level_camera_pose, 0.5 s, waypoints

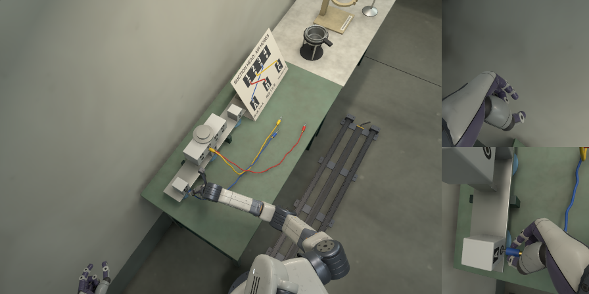R -241 1450 471, -82 57 -5, 45 71 54, 6, tips 14 33 124, 16 62 127, 7 45 63, -10 43 56, -22 41 51. L -440 981 91, -13 33 93, 99 -2 14, 15, tips 15 -25 124, 15 -68 125, 6 -44 74, -10 -40 66, -21 -39 60. Base. Camera 1549, -6 90 44, 100 7 0
R440863368418557495545571554006t500500500i500500500m500500500r500500500l500500500 L390745273487533593599498514015t500500500i500500500m500500500r500500500l500500500 B500500500

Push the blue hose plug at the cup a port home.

R444864365415552495539571559013t501495500i498505498m499499511r500498509l500497508 Lt500500499m500500499r500501500l501500500
